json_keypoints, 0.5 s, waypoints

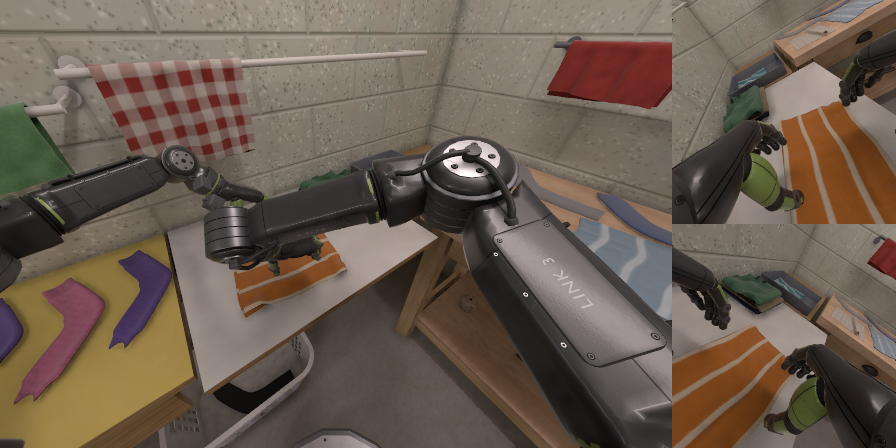R 448 103 113, 16 10 -98, 73 -68 5, 69, tips 15 5 125, 21 89 125, 4 90 126, -13 90 121, -27 88 110. L 563 210 114, -13 -14 -98, -63 78 -2, 70, tips 15 -4 124, 22 -89 125, 4 -89 125, -13 -89 122, -28 -91 108. Base. Head 0 40. Camera 107 4 506, 76 0 -64, 0 -100 0
{"right": {"points": [428.9, 91.2, 231.3, 414.9, 133.7, 111.4, 480.6, 73.2, 115.6], "thumb": [14.9, 4.7, 124.6], "index": [21.5, 88.6, 125.4], "middle": [3.7, 89.5, 125.6], "ring": [-12.8, 90.1, 121.3], "little": [-27.0, 87.8, 109.6]}, "left": {"points": [579.4, 226.9, 231.7, 534.8, 245.3, 112.9, 591.6, 175.6, 114.8], "thumb": [14.9, -4.4, 124.3], "index": [21.5, -89.2, 125.1], "middle": [3.7, -89.5, 125.2], "ring": [-12.9, -89.4, 121.8], "little": [-27.6, -91.3, 108.5]}, "base": [0.0, 0.0, 0.000], "head": [0.002, 0.699]}

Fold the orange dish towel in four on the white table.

{"right": {"points": [429.4, 90.4, 231.7, 415.2, 133.1, 111.7, 481.2, 72.3, 115.9], "thumb": [14.9, 4.6, 124.6], "index": [21.4, 87.3, 125.3], "middle": [3.8, 89.2, 125.6], "ring": [-12.8, 89.7, 121.3], "little": [-27.9, 90.6, 108.7]}, "left": {"points": [579.6, 225.8, 232.4, 535.1, 244.4, 113.7, 592.0, 174.6, 115.6], "thumb": [15.0, -4.7, 124.3], "index": [21.5, -88.9, 125.1], "middle": [3.8, -89.3, 125.2], "ring": [-12.8, -88.0, 121.8], "little": [-27.7, -91.1, 108.6]}, "base": [1.9, 74.2, -0.217]}
